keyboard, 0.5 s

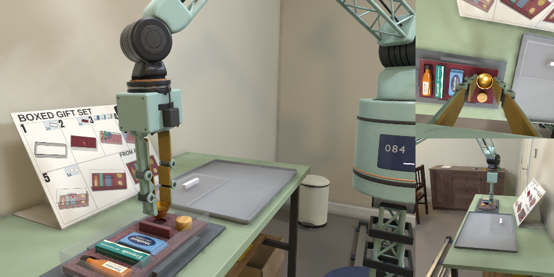R -113 251 660, 3 100 5, 48 -6 88, 47. Base. Camera 328, 0 17 99, 100 1 0

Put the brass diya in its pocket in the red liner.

> f5 x12
